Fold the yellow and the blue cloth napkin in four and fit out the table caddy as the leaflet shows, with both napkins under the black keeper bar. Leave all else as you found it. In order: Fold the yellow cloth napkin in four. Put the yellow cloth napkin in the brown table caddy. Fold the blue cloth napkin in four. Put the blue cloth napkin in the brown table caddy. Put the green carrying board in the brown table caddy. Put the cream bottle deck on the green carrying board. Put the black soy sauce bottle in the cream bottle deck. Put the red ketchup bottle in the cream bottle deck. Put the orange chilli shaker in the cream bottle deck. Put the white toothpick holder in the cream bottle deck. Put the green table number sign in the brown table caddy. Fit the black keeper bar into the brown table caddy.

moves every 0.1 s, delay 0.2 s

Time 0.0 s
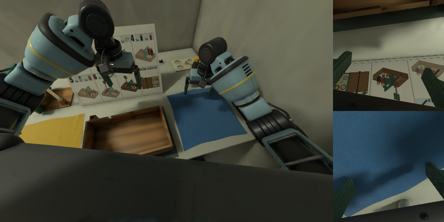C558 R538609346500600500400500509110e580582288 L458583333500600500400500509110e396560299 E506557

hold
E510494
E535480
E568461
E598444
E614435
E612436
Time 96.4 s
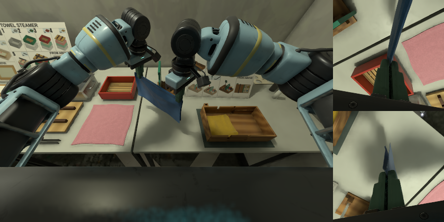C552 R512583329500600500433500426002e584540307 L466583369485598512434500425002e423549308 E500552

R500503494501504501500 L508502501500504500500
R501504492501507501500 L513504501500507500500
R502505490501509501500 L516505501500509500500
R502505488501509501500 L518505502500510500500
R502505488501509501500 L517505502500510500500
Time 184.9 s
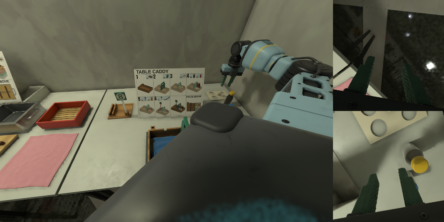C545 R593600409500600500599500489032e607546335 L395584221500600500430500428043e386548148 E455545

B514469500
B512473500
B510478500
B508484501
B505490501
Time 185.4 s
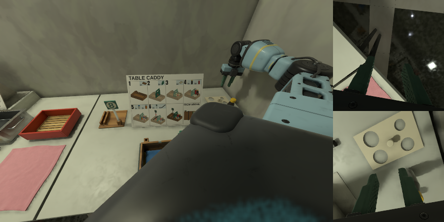C545 R593600409500600499599500489032e606546334 L395584221500600500430500428043e385548147 E455545

hold
hold
hold
R500508499
R501519501
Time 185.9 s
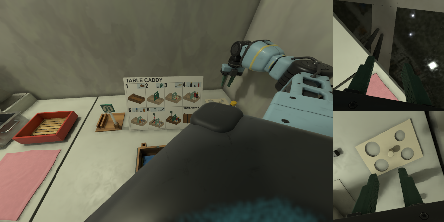C545 R593600409500600500599500489032e606546333 L395584221500600500430500428043e385548147 E455545

R502529501
R502536500
R502539499
R502540499
R502539499
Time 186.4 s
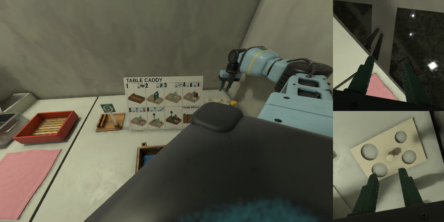C545 R594614409500600499599500489032e605547334 L395584221500600500430500428043e385548146 E455545

R501537499
R500528499
R501517499501500500500
R501507499
R500502499
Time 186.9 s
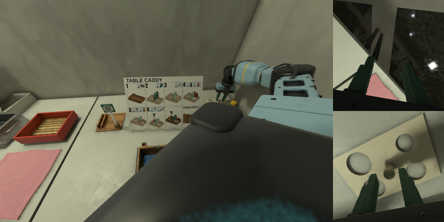C545 R595632409500600500599500489032e602550337 L395584221500600500430500428043e385548146 E455545

hold
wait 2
R500500501
hold
R499500501
hold
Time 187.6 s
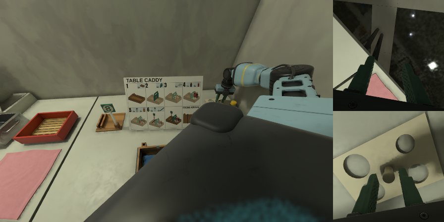C545 R595633409500600500599500489032e602551337 L395584221500600500430500428043e385548146 E455545

hold
hold
R501502500
R501504500500500500503
R501507500
R502508501
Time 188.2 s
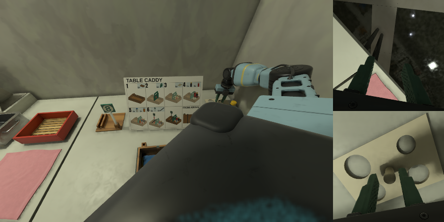C545 R595634409500600500599500489032e601551337 L395584221500600500430500428043e385548146 E455545

R502507500499501500496
R500505500
hold
hold
hold
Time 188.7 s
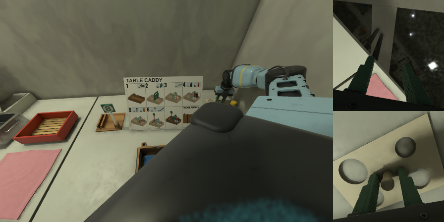C545 R595637409500600499599500488031e600552338 L395584221500600500430500428043e385548146 E455545

hold
hold
R500500500500500500469
hold
hold
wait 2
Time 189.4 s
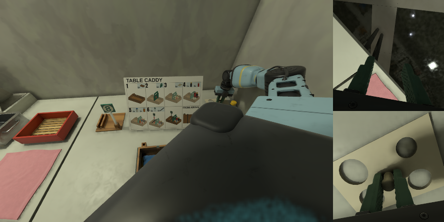C545 R595637409500600499599500488016e600552338 L395584221500600500430500428043e385548146 E455545

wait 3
R500495500
R500490500
R500484499501499500500
R500480499
R500478500
R499478501500501500500
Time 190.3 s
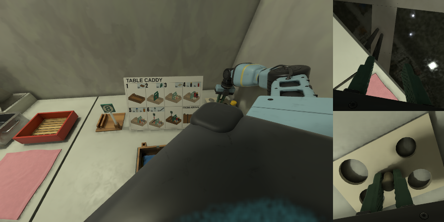C545 R595632409500600500599500489016e603550336 L395584221500600500430500428043e385548146 E455545

R500478501
R501478500
R499477500500501500500
R499478500
R499478500
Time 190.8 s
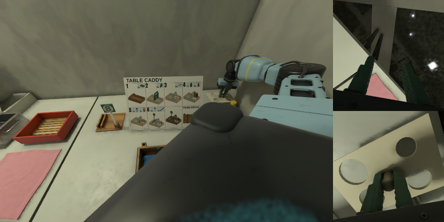C545 R595620409500600501599500488016e605547334 L395584221500600500430500428043e385548146 E455545

R498478500499501500500
R499479501
R499480501500501500500
R499481501
R499483500
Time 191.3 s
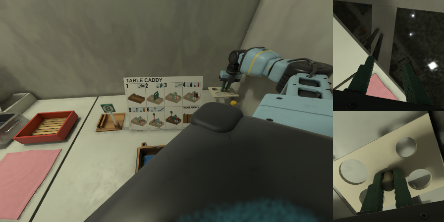C545 R595608409500600500599500486016e606546333 L395584221500600500430500428043e385548146 E455545

R499487500
R499491500
hold
R500499500
hold
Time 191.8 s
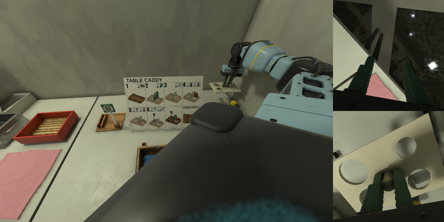C545 R594601409500600500599500486016e606545333 L395584221500600500430500428043e385548146 E455545

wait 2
B499503500
B496509500
B492515500
B488522500
B486527499
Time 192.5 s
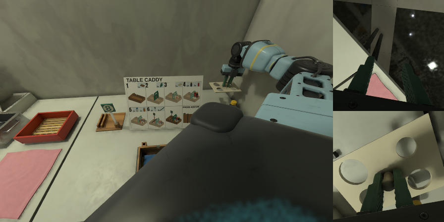C545 R594601409500600500599500486016e606545331 L395584221500600500430500428043e385548144 E455545

B484531499
B483533499
B482534500
B482534500
B483533500
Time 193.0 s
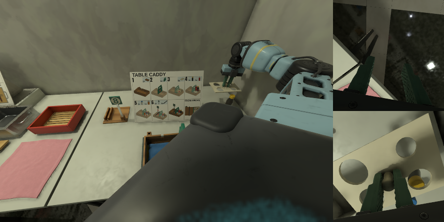C545 R594601409500600500599500486016e606545331 L395584221500600500430500428043e385548144 E455545

B485531499
B487527499
B489522500
B491516500
B494509500
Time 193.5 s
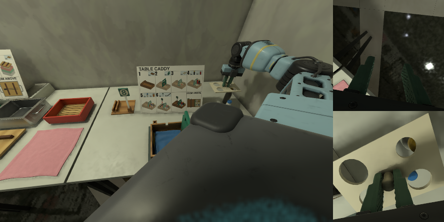C545 R594601409500600500599500486016e606545332 L395584221500600500430500428043e385548146 E455545

B498503500
hold
hold
hold
hold
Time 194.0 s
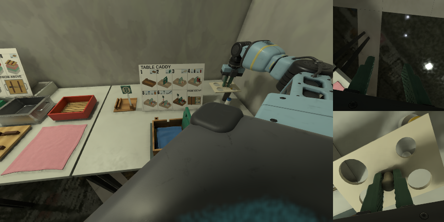C545 R594601409500600500599500486016e606545332 L395584221500600500430500428043e385548146 E455545

hold
hold
R500500500
R499500496500503500500
R497500492500506500500
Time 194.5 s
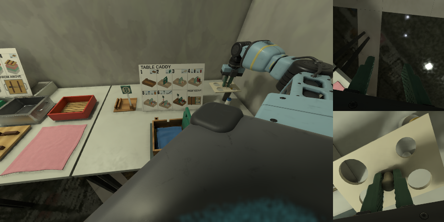C545 R594601409500600500599500486016e606545333 L395584221500600500430500428043e385548146 E455545

R496500488500509500500
R495501485500511500500
R495500484500512501500
R495500483499513501500
R494500483499513500500
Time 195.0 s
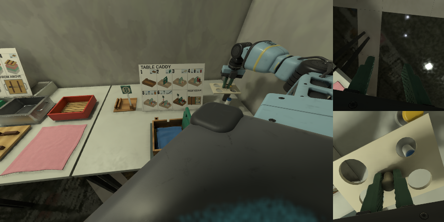C545 R592601404500600501596500471016e611543328 L395584221500600500430500428043e385548146 E455545

R494500483500513500500
R494500483500513500500
R494500483500513501500
R494499483500512501500
R494499483499512500500
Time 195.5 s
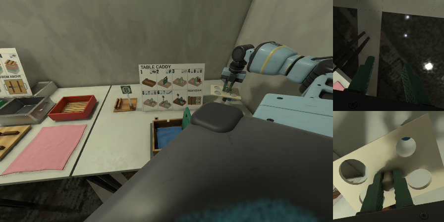C545 R589601393500600500584500446016e616540321 L395584221500600500430500428043e385548146 E455545

R493500483499513500500
R492500483500513500500
R491500482500512501500
R491500482500512501500e506500490
R490502482499513500500
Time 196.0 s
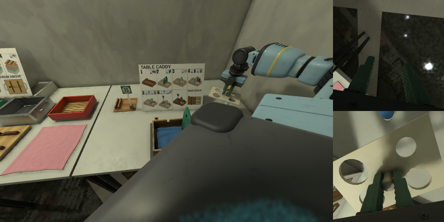C545 R585601385500600500571501429016e620538315 L395584221500600500430500428043e385548146 E455545

R488503481499513500500
R486503480500513500500
R487502480500513500500
R488502481500512500500
R488502481500512500500
